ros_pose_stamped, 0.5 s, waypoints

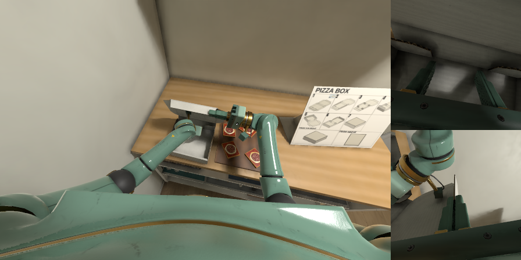R 451 -44 1103, 20 98 0, -17 4 98, 2. L 510 36 900, 59 -12 -80, -19 -98 0, 68. Base. Camera 96 3 1512, 55 3 -83, 5 -100 0
right_pose: {position: {x: 0.4511, y: -0.0443, z: 1.1035}, orientation: {x: 0.009, y: 0.707, z: 0.694, w: 0.133}}
right_gripper: {position: 0.0018}
left_pose: {position: {x: 0.5103, y: 0.0361, z: 0.8998}, orientation: {x: 0.944, y: -0.090, z: 0.317, w: 0.032}}
left_gripper: {position: 0.0679}
base: {forward: 0.0000, left: 0.0000, turn_left: 0.000}

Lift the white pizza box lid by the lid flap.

right_pose: {position: {x: 0.4514, y: -0.0425, z: 1.1021}, orientation: {x: 0.006, y: 0.706, z: 0.696, w: 0.129}}
right_gripper: {position: 0.0000}
left_pose: {position: {x: 0.4949, y: 0.0406, z: 0.9167}, orientation: {x: 0.944, y: -0.093, z: 0.316, w: 0.031}}
left_gripper: {position: 0.0549}
